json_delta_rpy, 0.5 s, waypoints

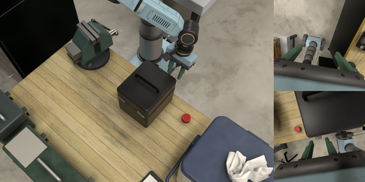R 451 -431 157, 1 -22 -97, -100 0 -1, 39. L 350 -68 316, 0 0 -100, 0 -100 0, 110. Camera 740 -990 1123, -32 36 -88, 76 65 -1

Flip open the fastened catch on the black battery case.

{"right": {"position": {"x": 1.4, "y": -2.6, "z": -12.7}, "rotation": {"roll": 1.3, "pitch": 0.2, "yaw": 0.0}}, "left": {"position": {"x": 0.0, "y": 0.1, "z": 0.0}}}
